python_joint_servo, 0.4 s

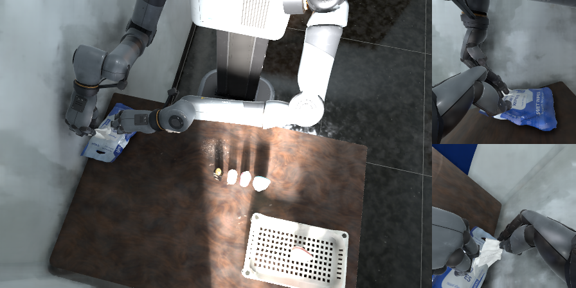R joints 0 22 4 132 9 -90 15, 499 -355 141, 10 -11 -99, 98 -15 11, 0, tips 13 42 123, 24 51 125, 6 49 126, -13 48 121. L joints 56 17 -82 93 21 -17 47, 439 -286 81, 2 -52 -86, -30 81 -50, 14, tips 17 -31 123, 25 -62 124, 6 -62 125, -13 -40 67. Torso joints 614. Camera 762 92 1019, -33 -8 -94, -23 97 0
right.servo_j([-0.002, 0.387, 0.070, 2.301, 0.154, -1.568, 0.264])
right.gripper.move(0.000)
right.move_thumb(0.013, 0.042, 0.123)
right.move_index(0.024, 0.051, 0.125)
right.move_middle(0.006, 0.049, 0.126)
right.move_ring(-0.013, 0.048, 0.121)
left.servo_j([0.984, 0.305, -1.434, 1.622, 0.373, -0.291, 0.822])
left.gripper.move(0.014)
left.move_thumb(0.017, -0.031, 0.123)
left.move_index(0.025, -0.062, 0.124)
left.move_middle(0.006, -0.062, 0.125)
left.move_ring(-0.013, -0.040, 0.067)
torso.move(0.614)

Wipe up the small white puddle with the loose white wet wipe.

right.servo_j([-0.002, 0.387, 0.069, 2.302, 0.153, -1.569, 0.265])
right.move_thumb(0.022, 0.076, 0.105)
right.move_index(0.022, 0.028, 0.114)
right.move_middle(0.006, 0.037, 0.119)
left.servo_j([0.975, 0.196, -1.450, 1.493, 0.372, -0.266, 0.801])
left.gripper.move(0.015)
left.move_thumb(0.017, -0.031, 0.124)
